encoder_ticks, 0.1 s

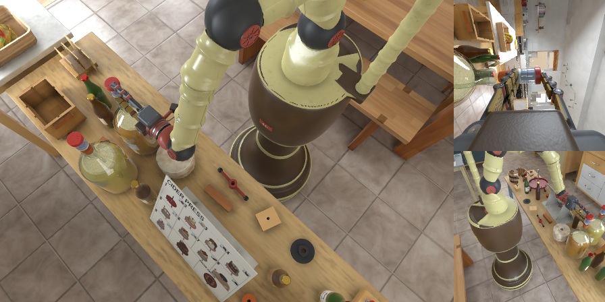R joints 10 22 58 79 -100 86 70, 526 -367 396, 1 -100 0, 0 0 100, 55. Torso joints 375. Base. Camera 669 226 1191, -27 -25 -93, -68 74 0
2166,2298,2708,2951,909,3026,2843,55,375,0,0,2048

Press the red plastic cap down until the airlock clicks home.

2167,2301,2708,2948,908,3027,2845,52,375,0,0,2048
